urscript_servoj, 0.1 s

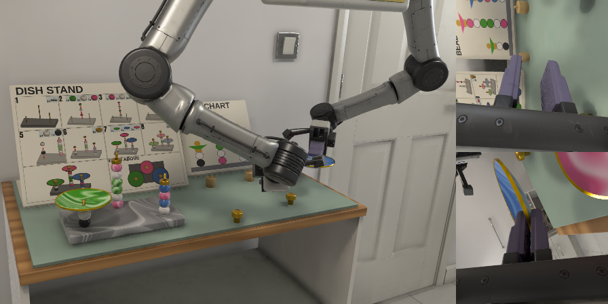R joints 5 37 -65 95 92 -68 -19, 122 -94 916, -64 63 -44, 31 -30 -90, 4. L joints -4 38 -117 99 -83 -88 25, -10 151 930, 83 -32 -45, -42 16 -89, 26. Torso joints 774. Base. Camera -898 745 1304, 84 -46 -29, -46 -88 5
servoj([0.0797, 0.6484, -1.1270, 1.6644, 1.6120, -1.1812, -0.3299]) # right
rq_move(245) # right
servoj([-0.0630, 0.6708, -2.0485, 1.7292, -1.4482, -1.5438, 0.4417]) # left
rq_move(185) # left
set_torso([0.774])
set_base([0.000, 0.000, 0.0000])

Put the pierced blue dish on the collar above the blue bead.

servoj([0.0795, 0.6488, -1.1266, 1.6649, 1.6131, -1.1814, -0.3304]) # right
rq_move(255) # right
servoj([-0.0554, 0.5718, -2.0332, 1.7212, -1.4169, -1.5004, 0.3454]) # left
set_base([0.000, 0.000, -0.0001])
